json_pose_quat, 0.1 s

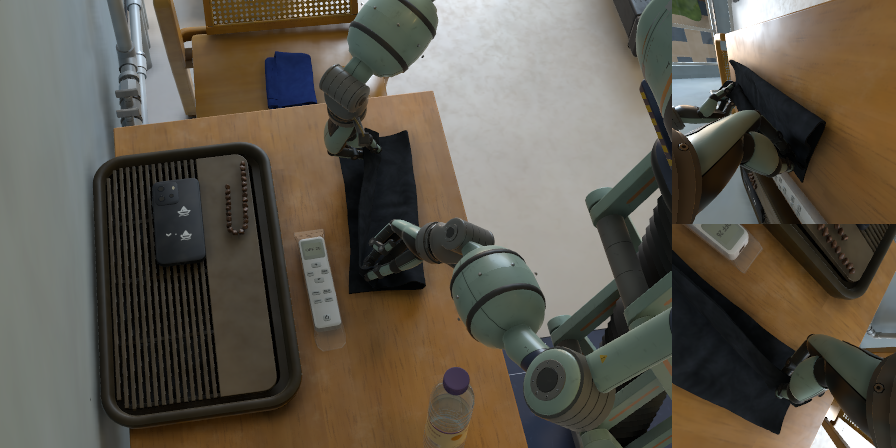R 447 -353 29, -68 -13 -72, 73 -17 -66, 0, tips 14 39 125, 23 49 125, 7 51 126, -10 43 56. L 489 -109 25, 78 14 -62, 10 94 33, 0, tips 16 -41 125, 25 -52 126, 7 -49 127, -10 -43 56. Camera 691 818 1578, -8 -55 -83, -99 15 0
{"right": {"position": [0.447, -0.353, 0.029], "rotation": [0.188, -0.694, -0.616, 0.321], "gripper": 0.000, "thumb": [0.014, 0.039, 0.125], "index": [0.023, 0.049, 0.125], "middle": [0.007, 0.051, 0.126], "ring": [-0.010, 0.043, 0.056]}, "left": {"position": [0.489, -0.109, 0.025], "rotation": [0.417, 0.119, 0.891, 0.132], "gripper": 0.000, "thumb": [0.016, -0.041, 0.125], "index": [0.025, -0.052, 0.126], "middle": [0.007, -0.049, 0.127], "ring": [-0.010, -0.043, 0.056]}}

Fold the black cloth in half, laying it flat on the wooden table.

{"right": {"position": [0.444, -0.353, 0.036], "rotation": [0.185, -0.696, -0.616, 0.319], "thumb": [0.020, 0.077, 0.105], "index": [0.018, 0.031, 0.117], "middle": [0.004, 0.032, 0.114]}, "left": {"position": [0.485, -0.108, 0.031], "rotation": [0.417, 0.118, 0.891, 0.132], "thumb": [0.020, -0.079, 0.105], "index": [0.019, -0.034, 0.117], "middle": [0.004, -0.030, 0.115]}}
